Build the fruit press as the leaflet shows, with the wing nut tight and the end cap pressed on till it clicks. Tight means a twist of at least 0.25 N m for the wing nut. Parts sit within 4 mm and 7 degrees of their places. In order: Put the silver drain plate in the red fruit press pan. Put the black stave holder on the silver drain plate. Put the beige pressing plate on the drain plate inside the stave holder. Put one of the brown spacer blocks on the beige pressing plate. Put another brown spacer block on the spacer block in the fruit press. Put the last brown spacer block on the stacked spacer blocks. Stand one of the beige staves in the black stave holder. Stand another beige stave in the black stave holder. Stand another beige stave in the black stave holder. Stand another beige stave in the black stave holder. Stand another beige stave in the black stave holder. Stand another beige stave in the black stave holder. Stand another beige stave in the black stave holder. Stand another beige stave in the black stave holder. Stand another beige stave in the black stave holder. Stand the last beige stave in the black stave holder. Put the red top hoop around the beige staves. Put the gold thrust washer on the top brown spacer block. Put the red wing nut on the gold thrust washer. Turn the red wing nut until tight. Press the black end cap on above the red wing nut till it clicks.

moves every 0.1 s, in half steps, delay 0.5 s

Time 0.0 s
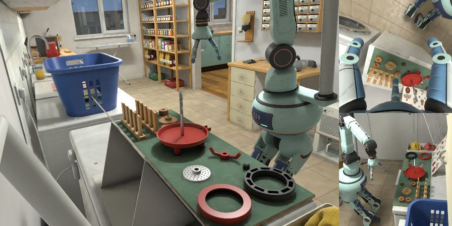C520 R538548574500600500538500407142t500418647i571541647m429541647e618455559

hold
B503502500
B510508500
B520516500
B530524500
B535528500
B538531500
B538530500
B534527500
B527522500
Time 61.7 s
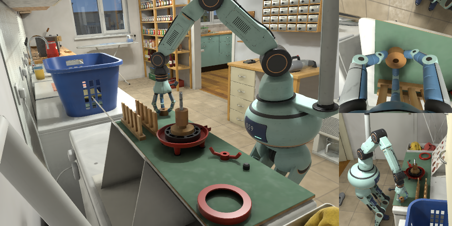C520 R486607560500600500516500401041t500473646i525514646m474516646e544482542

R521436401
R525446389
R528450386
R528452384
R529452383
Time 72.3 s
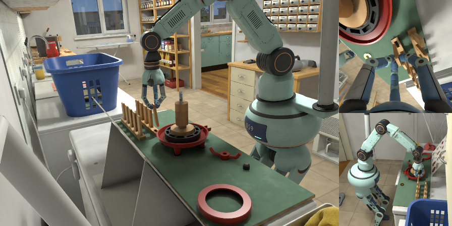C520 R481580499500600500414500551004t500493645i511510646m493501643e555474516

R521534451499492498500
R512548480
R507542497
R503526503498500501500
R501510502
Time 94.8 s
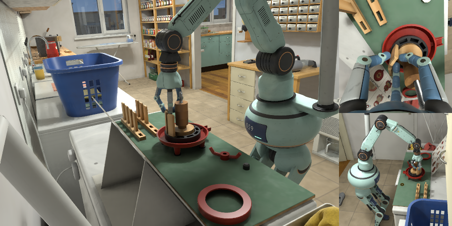C520 R495580479495600503589506455022t500478646i514510645m486510645e564470509

R435502538499590498500
R439508537499596498500
R446508536497598499500
R449506535498596501500
R447504536498596501500
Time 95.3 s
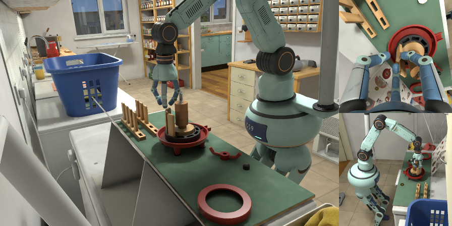C520 R490574483495600503579505438027t500478646i518511646m482511646e564469511

R446506536498598501500
R447508536499596503500
R448508538499596503500
R450514537497590503500
R456524530499576503500
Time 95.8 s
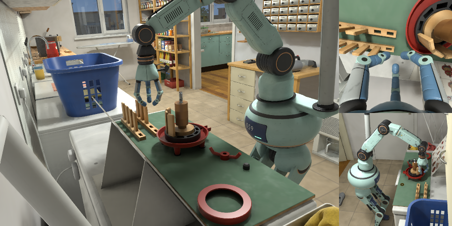C520 R475575493500600503499503400028t500478646i519511646m481511646e552477513

R469532521499552503500
R485538510499528503500
R497526503501510502500
R501512502
R500502500500500500500
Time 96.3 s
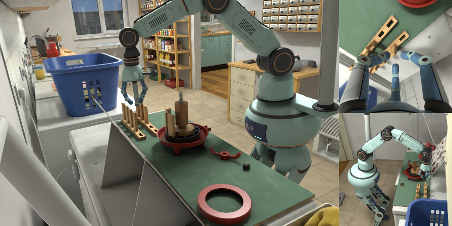C520 R460578503501600500422501437028t500478646i519511646m481511646e542486516

hold
hold
R500516500500502500500
R498532501
R498534501500502500500
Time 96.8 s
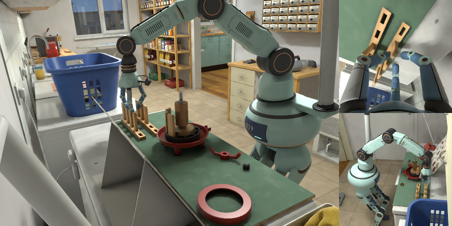C520 R457584505500600500412500453028t500478646i519511646m481511646e538491517

R499526503
R501514502
hold
hold
Rt500504500i496498500m504498500
hold
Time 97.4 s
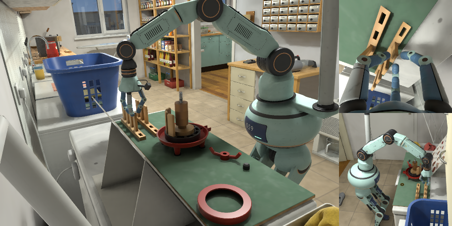C520 R457589505500600500411500454028t500478646i519511646m481511646e536493517

Rt500504500i496498500m504498500
Rt500504500i496498500m504497500
Rt500504500i496498500m504497500
Rt500504500i496497500m504497500
R500496500t500499500i496497500m500499500
R502470499500498500500t500508496i490494494m510494494
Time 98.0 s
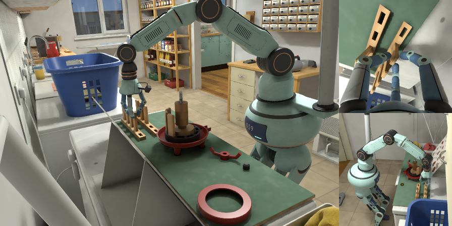C520 R457591505500600500411500455022t500481646i517510647m484510646e536493517

R504440499500490500500t500518490i480488486m521488486
R522426496500460500500t500525485i475484479m527484479
R541428490500428500500m521485482
R558446484500414500500m521485481
R570464481499406498500m521485482
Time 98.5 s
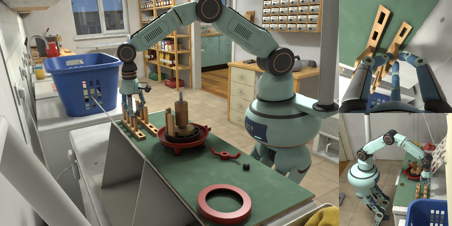C520 R457591505500600500411500455014t500484647i512507647m487508647e536493517

R576476481501404497500
R578478480502406499500
R581476481500404500500
R580478479499408498500
R580488473501430497500
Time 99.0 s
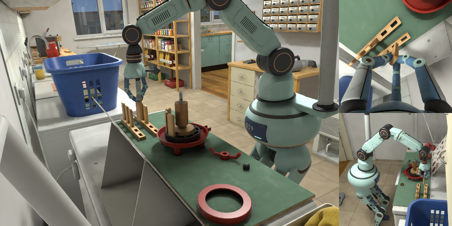C520 R465574503499600500441499419004t500486646i506506644m495506643e546481517

R574502464501458497500
R557514454501480497500
R535522452
R518532465
R507534480
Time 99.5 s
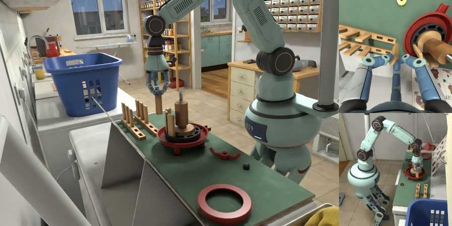C520 R487568497499600500527500404004t500486646i506506644m495506643e564468518

R503522492
hold
hold
hold
hold
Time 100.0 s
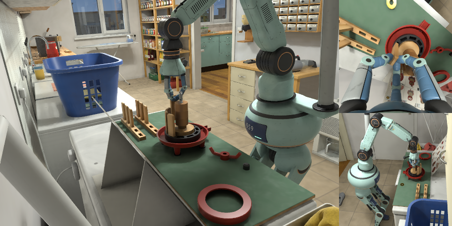C520 R500572487500600501545501411004t500486645i506506644m495506643e570465515

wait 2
R499500498501500502500
R500502496504500505500
R502504495506500504500
R500508496
R500512500
R500512500
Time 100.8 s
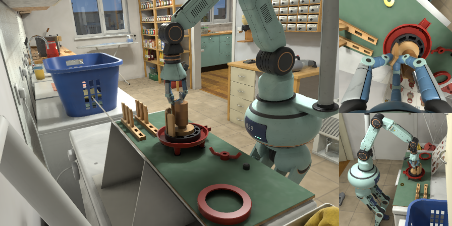C520 R501575486500600500545500411004t500486645i506506644m495506643e569466514

R500510500
R500510500
R498512501
R498512501
R501510502
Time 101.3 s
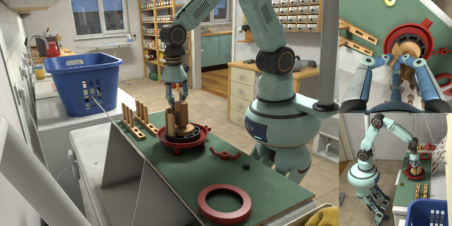C520 R501577485498600503545504411004t500486645i506506644m495506643e568466513

R501506502i479485482
hold
hold
Rt500519490i482487486m517487486
Rt500507497i493495496m507495496
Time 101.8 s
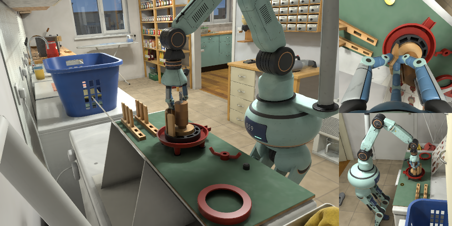C520 R501580485498600503545504411004t500486646i505506644m495506643e567467512

Rt500499500i501500500m499500500
Rt500497500i502502500m498502500
Rt500496500i504502500m496502500
Rt500494500i508503501m492503501
Rt500494500i509503502m491503502
Rt500498500i508502502m492502502
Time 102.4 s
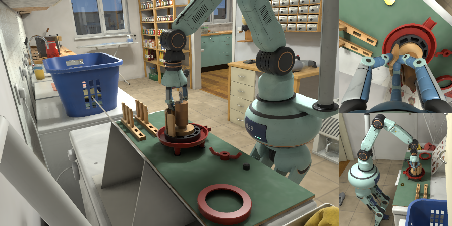C520 R501580485498600503545504411005t500486646i506506644m495506643e567468512

R500498500m494501501
R497476503500502500500i503501501m496501501
R493454509500506500500
R470462540500530500500
R443484569499560498500i501500500
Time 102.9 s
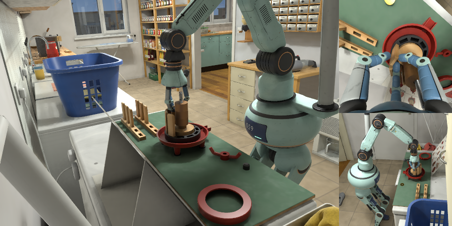C520 R501580485498600503545504411017t500479646i512509645m489509644e567468512

R429498582497580499500
R430500575498588501500
R436498572498590501500
R439500574498590501500
R436504577498592501500
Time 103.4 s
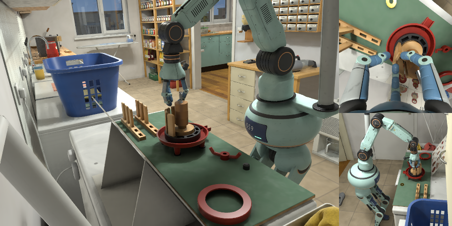C520 R498573489498600503536504407027t500478646i518511646m481511646e568466515

R437510574499590503500
R449528561501576502500
R461546543501560502500
R478550521501534502500
R490544508501514502500
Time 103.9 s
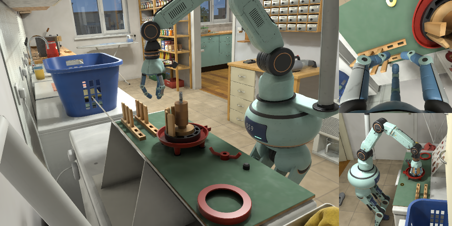C520 R480573510501600501456501410028t500478646i519511646m481511646e556472521

R497526499
hold
hold
hold
R500500500
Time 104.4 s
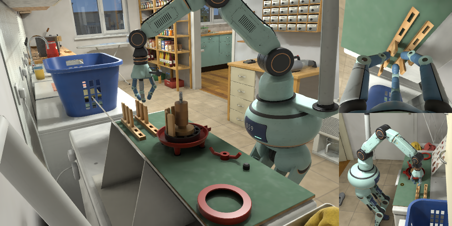C520 R467582524501600500412501453028t500478646i519511646m481511646e545481526

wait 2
R499514503
R497526503500502500500
R496528501
R497524499
R499514498
